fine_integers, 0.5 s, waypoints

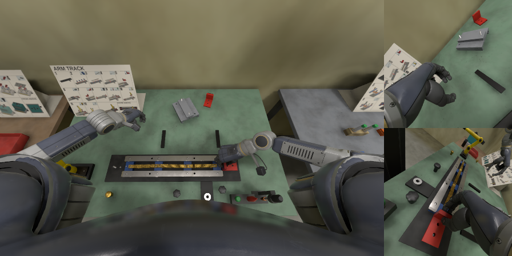R 254 -155 79, -10 -1 -100, -2 100 -1, 13, tips 16 32 124, 24 60 125, 6 59 125, -10 39 58, -22 42 51. L 441 267 132, 0 0 -100, -97 25 0, 37, tips 15 -21 125, 24 -72 125, 6 -73 125, -10 -40 66, -22 -39 59. Base. Head 0 62. Camera 97 0 746, 47 0 -88, 0 -100 0
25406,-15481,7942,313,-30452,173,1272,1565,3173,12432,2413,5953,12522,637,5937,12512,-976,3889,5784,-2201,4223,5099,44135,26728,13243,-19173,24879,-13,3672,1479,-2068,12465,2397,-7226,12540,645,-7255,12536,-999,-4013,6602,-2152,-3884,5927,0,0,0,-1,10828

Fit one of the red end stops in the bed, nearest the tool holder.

25406,-15481,7542,300,-30455,195,0,1701,5168,11734,2247,5052,12215,619,5011,12100,-989,3934,5761,-2169,4224,5088,44114,26734,13248,-19213,24928,-8,3700,1487,-2022,12398,2327,-7232,12542,642,-7250,12539,-1001,-4017,6619,-2130,-3884,5928,61,-48,-4,118,10699
